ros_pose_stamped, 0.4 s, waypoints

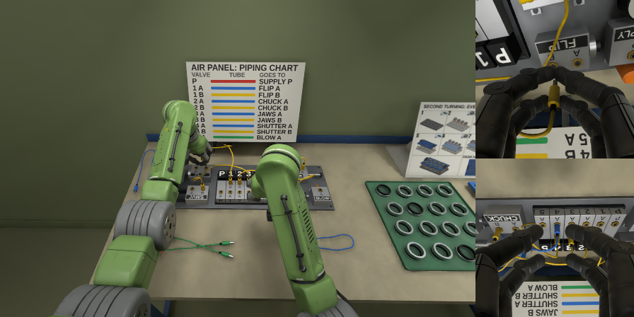R 521 -79 177, 42 0 -91, 0 100 0, 22, tips 19 -19 147, 18 19 146, -18 20 147, -18 -19 146. L 713 138 124, 26 -10 -96, 23 97 -3, 0, tips 18 5 146, 18 -7 146, -18 -12 147, -18 11 147. Base. Head 0 46. Camera 115 0 741, 70 0 -72, 0 -100 0
right_pose: {position: {x: 0.5213, y: -0.0792, z: 0.1770}, orientation: {x: 0.000, y: 0.976, z: 0.000, w: 0.218}}
right_gripper: {position: 0.0219}
right_thumb: {thumb_x: 0.0186, thumb_y: -0.0191, thumb_z: 0.1468}
right_index: {index_x: 0.0184, index_y: 0.0189, index_z: 0.1464}
right_middle: {middle_x: -0.0184, middle_y: 0.0196, middle_z: 0.1466}
right_ring: {ring_x: -0.0184, ring_y: -0.0191, ring_z: 0.1463}
left_pose: {position: {x: 0.7129, y: 0.1376, z: 0.1236}, orientation: {x: 0.114, y: 0.983, z: -0.033, w: 0.138}}
left_gripper: {position: 0.0000}
left_thumb: {thumb_x: 0.0183, thumb_y: 0.0054, thumb_z: 0.1458}
left_index: {index_x: 0.0184, index_y: -0.0070, index_z: 0.1457}
left_middle: {middle_x: -0.0184, middle_y: -0.0118, middle_z: 0.1467}
left_ring: {ring_x: -0.0184, ring_y: 0.0107, ring_z: 0.1468}
base: {forward: 0.0000, left: 0.0000, turn_left: 0.000}
head: {pan: 0.000, tilt: 0.798}

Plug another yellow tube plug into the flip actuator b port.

right_pose: {position: {x: 0.5213, y: -0.0790, z: 0.1767}, orientation: {x: 0.001, y: 0.977, z: -0.003, w: 0.215}}
right_gripper: {position: 0.0216}
right_thumb: {thumb_x: 0.0186, thumb_y: -0.0183, thumb_z: 0.1463}
right_index: {index_x: 0.0184, index_y: 0.0192, index_z: 0.1465}
right_middle: {middle_x: -0.0184, middle_y: 0.0192, middle_z: 0.1465}
right_ring: {ring_x: -0.0184, ring_y: -0.0191, ring_z: 0.1461}
left_pose: {position: {x: 0.7158, y: 0.1307, z: 0.0903}, orientation: {x: 0.106, y: 0.983, z: -0.041, w: 0.147}}
left_gripper: {position: 0.0001}
left_thumb: {thumb_x: 0.0183, thumb_y: 0.0021, thumb_z: 0.1442}
left_index: {index_x: 0.0184, index_y: -0.0020, index_z: 0.1432}
left_middle: {middle_x: -0.0184, middle_y: -0.0044, middle_z: 0.1436}
left_ring: {ring_x: -0.0184, ring_y: 0.0031, ring_z: 0.1437}
base: {forward: 0.0000, left: -0.0005, turn_left: 0.000}
head: {pan: 0.000, tilt: 0.807}
